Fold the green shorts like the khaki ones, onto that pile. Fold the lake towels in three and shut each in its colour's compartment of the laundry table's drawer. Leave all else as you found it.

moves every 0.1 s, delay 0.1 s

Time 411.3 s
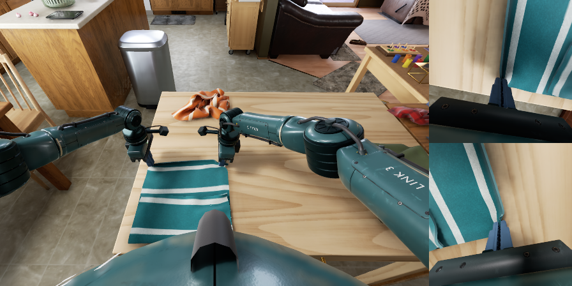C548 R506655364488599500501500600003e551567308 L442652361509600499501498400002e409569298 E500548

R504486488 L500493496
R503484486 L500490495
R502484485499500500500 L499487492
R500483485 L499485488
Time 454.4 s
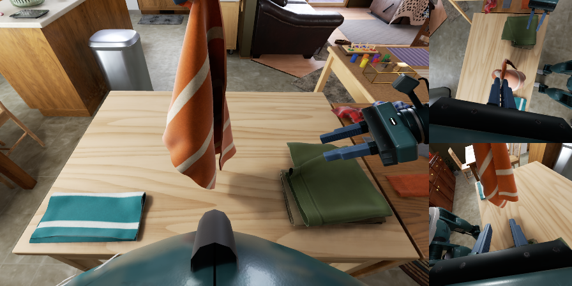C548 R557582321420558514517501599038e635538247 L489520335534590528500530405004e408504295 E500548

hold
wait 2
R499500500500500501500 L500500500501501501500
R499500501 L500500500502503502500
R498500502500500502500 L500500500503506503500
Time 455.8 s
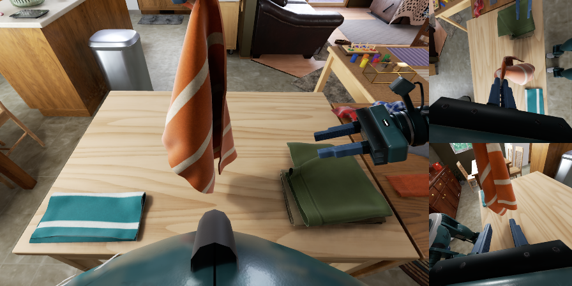C548 R554583323413547513515501599038e634538251 L489520335530590531468541414004e409505296 E500548

R496500503501499504500 L501500499505512506500
R496500502501499505500 L501499499506512505500
R496500502501500505500 L501500500506512505500
R496500503500500505500 L500500500505511506500e501497499
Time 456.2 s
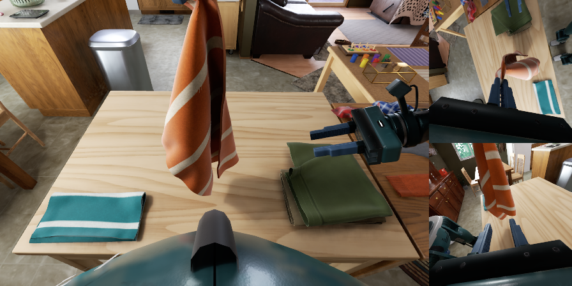C548 R552583324410541512514501599038e634538253 L489520335528590533450544425004e409505297 E500548

R496501503500499505500 L500500500505512506500
R496500503501499505500 L500499500506512505500
R496500503501499505500 L500500500506512505500
R496500503501499505500 L500500499505511505500
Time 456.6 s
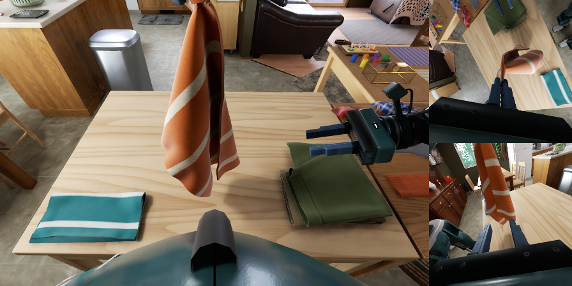C548 R550583325407534512513501599038e633539255 L489520335527589536435544438004e410504296 E500548

R496501502501499505500 L500500500505512506500
R496501503500500504500 L500500500506512506500
R496500503500500504500 L501500500506512506500
R496500503501499505500 L500500500505511505500
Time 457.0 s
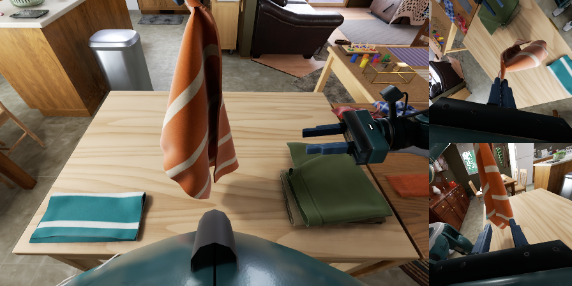C548 R548583327404528511512501599038e632540258 L489520335526589539422542454004e410505297 E500548

R496500503501499505500 L500500500505512505500
R496500503501499505500 L500500500506512506500
R496501502501499505500 L500499500506512506500
R496501502500500505500 L500499499505512505500e498498498
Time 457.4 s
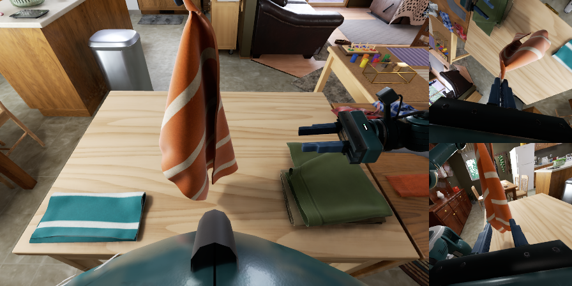C548 R547583328403520510510501599038e632541261 L489520335525588541412538472004e410505297 E500548

R496500503500500504500 L500499500505511505500
R496500503501499504500 L500500500505510505500
R497501502501499504500 L500500500504509505500
R498500502500500503500 L500500500503507503500
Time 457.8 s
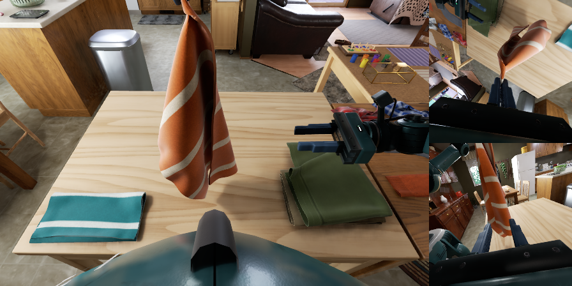C548 R545583329401514509509500600038e630543264 L489520335525586544406533489004e409505297 E500548

R498500501500500502500 L500500500503505502500
hold
hold
hold
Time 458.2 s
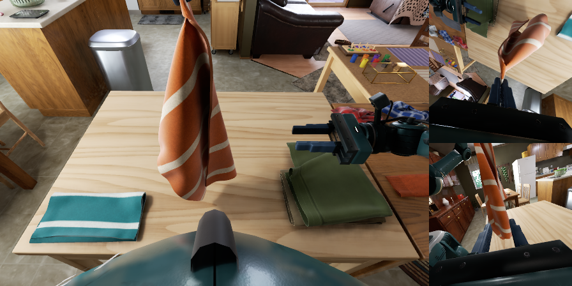C548 R544583330401510509509501600038e630544265 L489520335525585545405530498004e409506297 E500548

hold
hold
hold
hold
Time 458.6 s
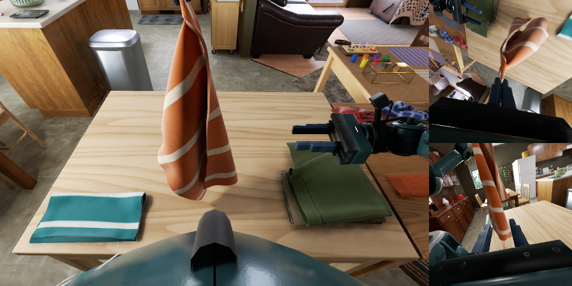C548 R544583330401511509509501600038e630544265 L489520335525585545405530498004e408506296 E500548

hold
hold
hold
hold
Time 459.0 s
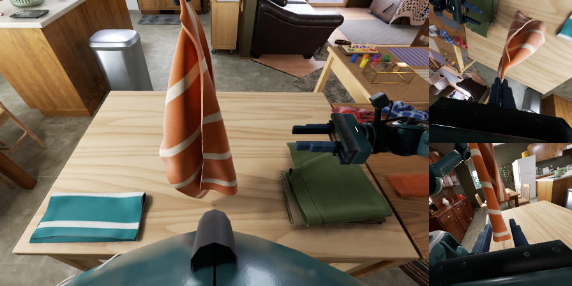C548 R544583330401511509509501600038e630544265 L489520335525586545405530498004e408506296 E500548

hold
hold
hold
hold
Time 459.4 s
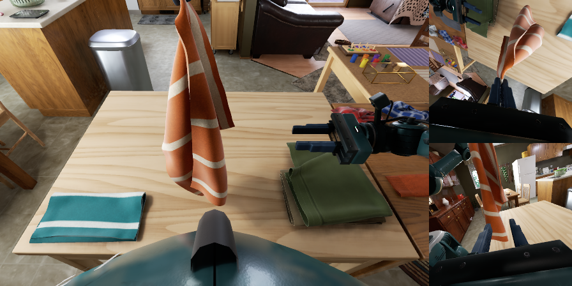C548 R544583330401511509509501600038e630544265 L489520335525585545405530498004e408506296 E500548

hold
hold
hold
hold
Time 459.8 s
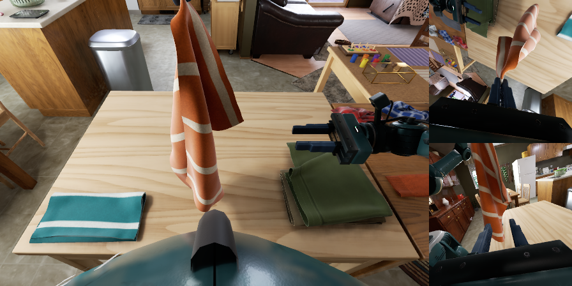C548 R544583330401511509509501600038e630544265 L489520335525585545405530498004e408506296 E500548

hold
hold
hold
hold
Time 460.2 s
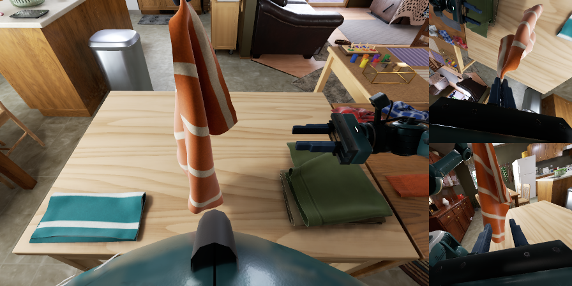C548 R544583330401511509509501600038e630544265 L489520335525586545405530498004e408506296 E500548

hold
hold
hold
hold
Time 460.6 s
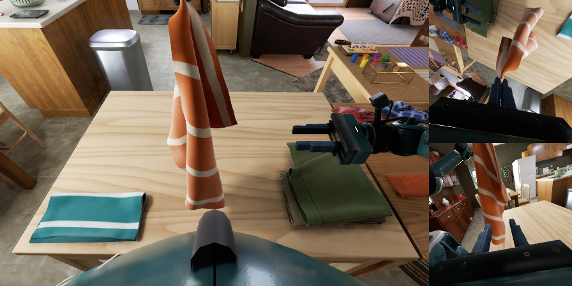C548 R544583330401511509509501600038e630544265 L489520335525585545405530498004e408506296 E500548

hold
hold
hold
hold
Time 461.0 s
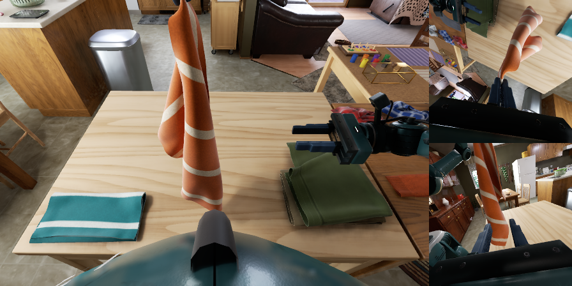C548 R544583330401511509509501600038e630544265 L489520335525585545405530498004e408506296 E500548

hold
hold
hold
hold
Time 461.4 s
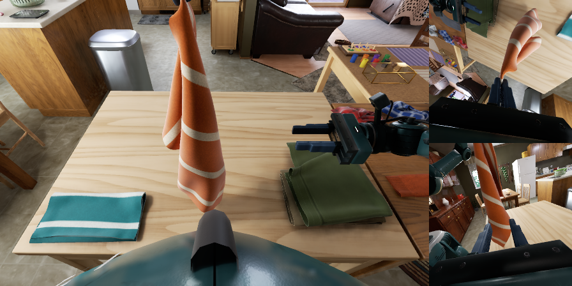C548 R544583330401511509509501600038e630544265 L489520335525585545405530498004e408506296 E500548

hold
hold
hold
hold
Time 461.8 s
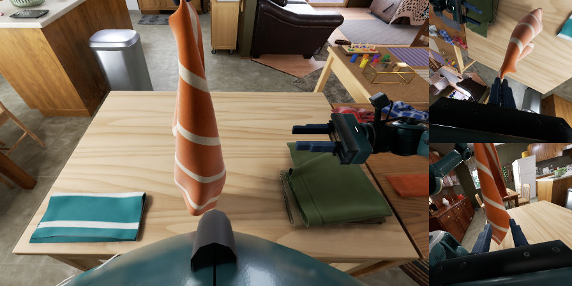C548 R544583330401511509509501600038e630544265 L489520335525585545405530498004e408506296 E500548

hold
hold
hold
hold
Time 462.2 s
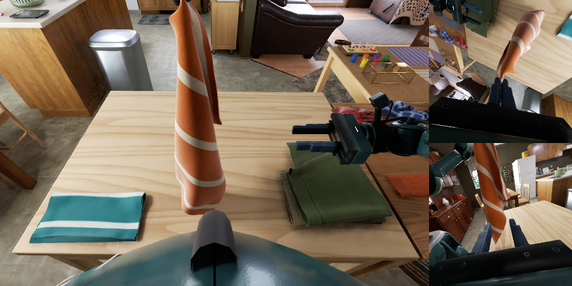C548 R544583330401511509509501600038e630544265 L489520335525585545405530498004e408506296 E500548

hold
hold
hold
hold
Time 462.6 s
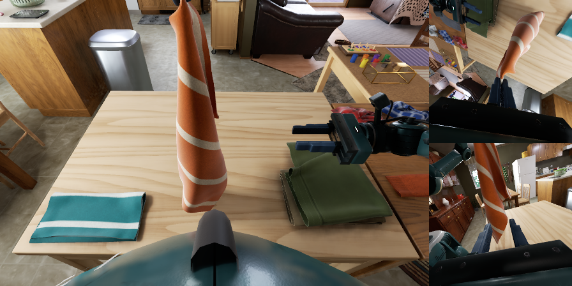C548 R544583330401511509509501600038e630544265 L489520335525585545405530498004e408506296 E500548

hold
hold
hold
hold
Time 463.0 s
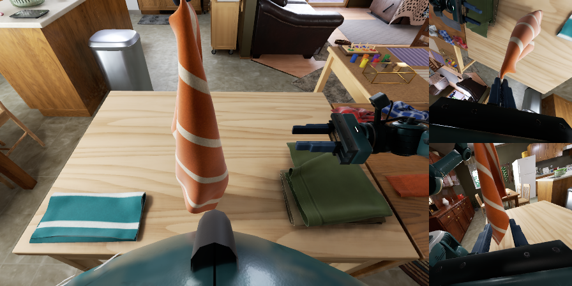C548 R544583330401511509509501600038e630544265 L489520335525585545405530498004e408506296 E500548

hold
hold
hold
hold
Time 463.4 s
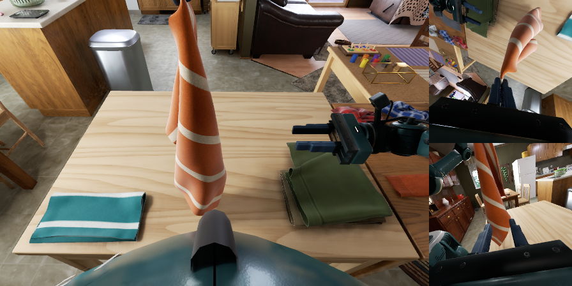C548 R544583330401511509509501600038e630544265 L489520335525585545405530498004e408506296 E500548

hold
hold
hold
hold
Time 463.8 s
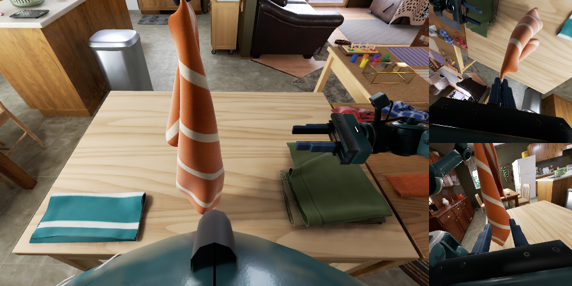C548 R544583330401511509509501600038e630544265 L489520335525585545405530498004e408506296 E500548

hold
hold
hold
hold
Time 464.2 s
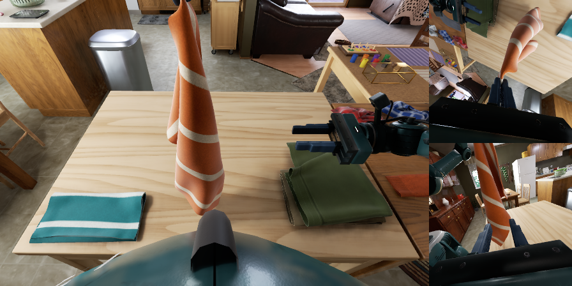C548 R544583330401511509509501600038e630544265 L489520335525585545405530498004e408506296 E500548

hold
hold
hold
hold
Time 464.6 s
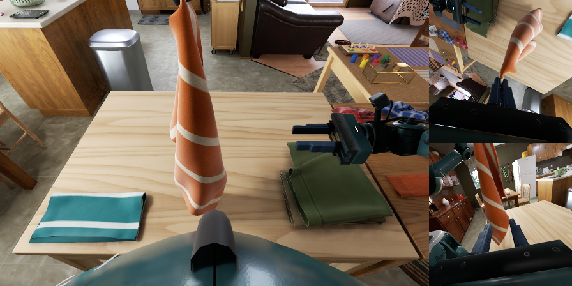C548 R544583330401511509509501600038e630544265 L489520335525585545405530498004e408506296 E500548

hold
hold
hold
hold
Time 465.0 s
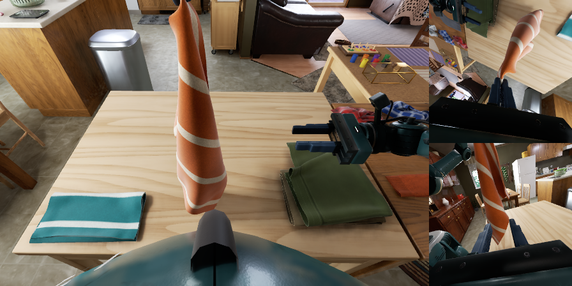C548 R544583330401511509509501600038e630544265 L489520335525585545405530498004e408506296 E500548

hold
hold
hold
hold
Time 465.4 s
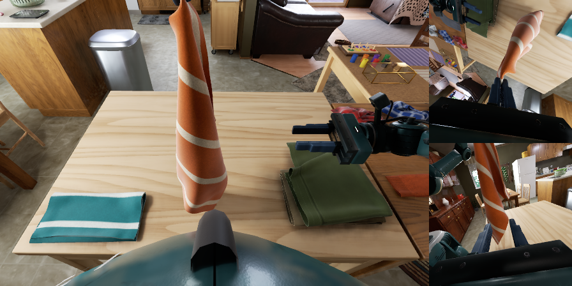C548 R544583330401511509509501600038e630544265 L489520335525586545405530498004e408506296 E500548

hold
hold
hold
hold
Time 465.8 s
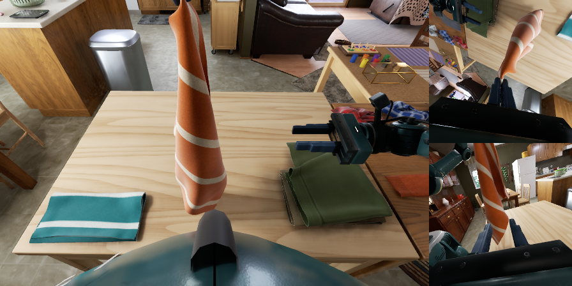C548 R544583330401511509509501600038e630544265 L489520335525585545405530498004e408506296 E500548

hold
hold
hold
hold
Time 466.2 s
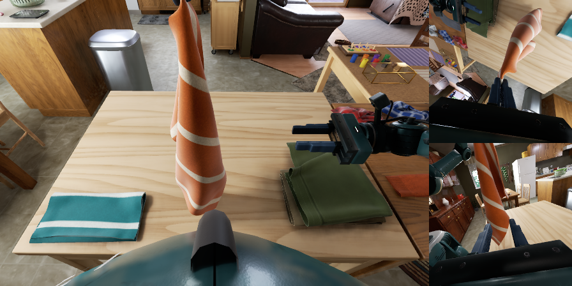C548 R544583330401511509509501600038e630544265 L489520335525585545405530498004e408506296 E500548

hold
hold
hold
hold
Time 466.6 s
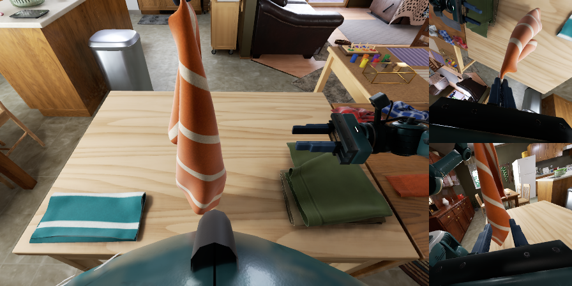C548 R544583330401511509509501600038e630544265 L489520335525585545405530498004e408506296 E500548

hold
hold
hold
hold
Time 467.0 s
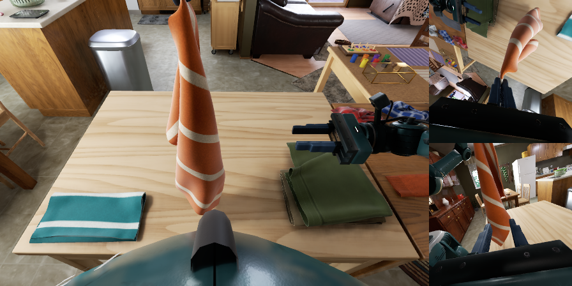C548 R544583330401511509509501600038e630544265 L489520335525585545405530498004e408506296 E500548

hold
hold
hold
hold
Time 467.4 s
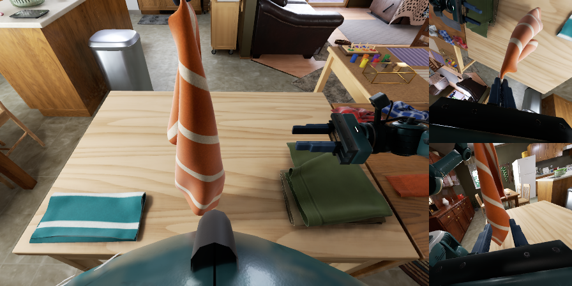C548 R544583330401511509509501600038e630544265 L489520335525585545405530498004e408506296 E500548

hold
hold
hold
hold
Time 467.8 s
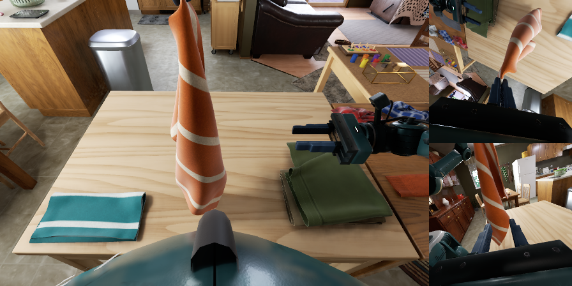C548 R544583330401511509509501600038e630544265 L489520335525585545405530498004e408506296 E500548

hold
hold
hold
hold
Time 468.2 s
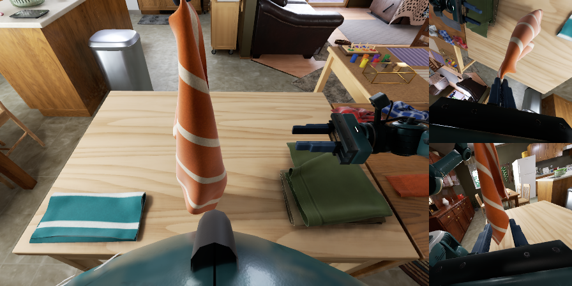C548 R544583330401511509509501600038e630544265 L489520335525585545405530498004e408506296 E500548

hold
hold
R496500501500500500496
R491499502500501500500
R486499503500503500500
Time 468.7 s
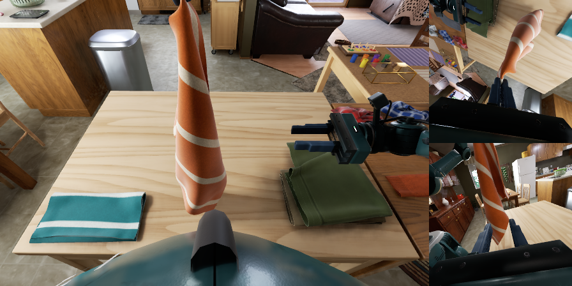C548 R543583330401511509509501600034e630544265 L489520335525585545405530498004e408506297 E500548

R482499505500504500500
R477498506500504501500e496500510
R474497507500504501500
R473497507500505501500
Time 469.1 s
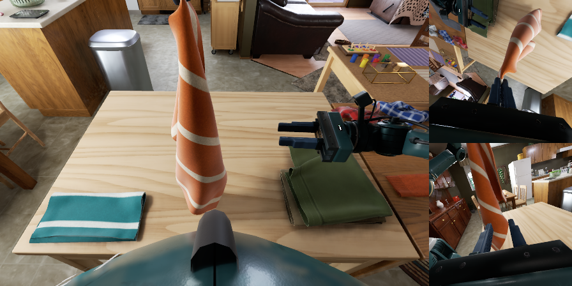C548 R534582332402510514514501599034e628544268 L489520335525586545405530498004e408505297 E500548

R473498507500505501500
R473498507501505501500
R473499508501505500500
R473499507500505500500
